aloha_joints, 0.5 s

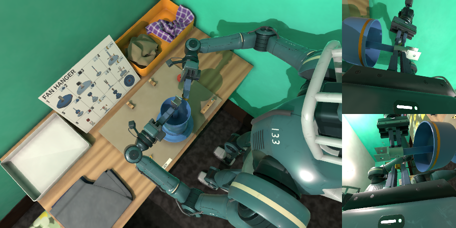R joints 55 31 -66 83 144 -72 -7, 408 13 327, -45 89 -9, 17 -1 -99, 12. L joints 16 16 -1 96 108 -92 22, 418 100 326, -9 -100 0, -1 0 100, 9. Torso joints 505. Base. Camera 280 296 1059, 17 -25 -95, -82 -58 0
[0.285, 0.280, -0.014, 1.683, 1.886, -1.612, 0.379, 0.08, 0.951, 0.540, -1.148, 1.445, 2.519, -1.254, -0.117, 0.11, 0.505, 0.000, 0.000, 0.000]

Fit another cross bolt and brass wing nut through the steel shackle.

[0.284, 0.272, -0.023, 1.689, 1.877, -1.603, 0.382, 0.00, 0.967, 0.489, -1.154, 1.388, 2.511, -1.267, -0.112, 0.00, 0.505, 0.000, 0.000, 0.000]
